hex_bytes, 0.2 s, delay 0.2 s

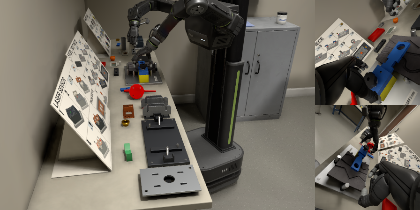R -132 508 1722, 0 100 1, -8 1 -100, 20, tips 13 17 90, 14 62 92, 5 37 62, -8 34 56, -18 33 50. L -79 543 1497, 1 100 1, 99 0 -16, 76, tips 12 4 105, 18 -83 106, 3 -86 105, -11 -84 102, -23 -84 88. Base. Camera 644, 0 47 88, 100 0 0

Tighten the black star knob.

800800800800800800BF58008008008008008008008008008008008008008008008067F580880C7FC6452E98007EC7FA80082080280081E8008008208007FE83181E800800800
